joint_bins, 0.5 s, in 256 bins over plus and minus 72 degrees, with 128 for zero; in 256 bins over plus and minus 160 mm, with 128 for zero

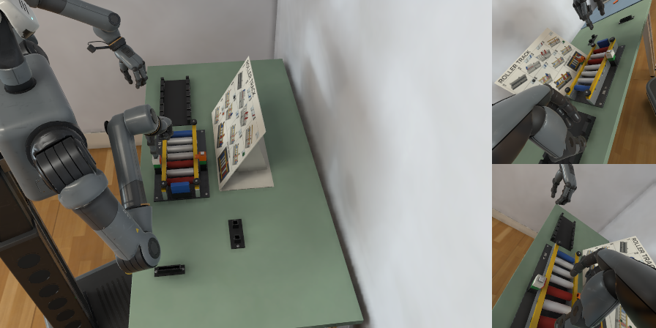R joints 12 25 -55 141 12 -89 21, 352 29 979, 3 -2 -100, 65 76 1, 47, tips 17 3 124, 27 89 125, 6 44 75, -13 40 66. L joints 26 113 -53 112 148 -41 -80, 410 418 954, 1 0 -100, -49 87 -1, 24, tips 17 -27 123, 25 -67 125, 6 -67 125, -13 -40 67. Torso joints 715. Base. Camera 74 -959 1932, 36 59 -72, 86 -51 1

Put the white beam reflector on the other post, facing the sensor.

128 129 129 130 129 127 128 123 128 128 128 128 128 128 128 128 128 128 128 128 128 128 128 128 128 128 128 64 128 128 128 128 128 128 128 128 128 128 128 128 128 128 128 128
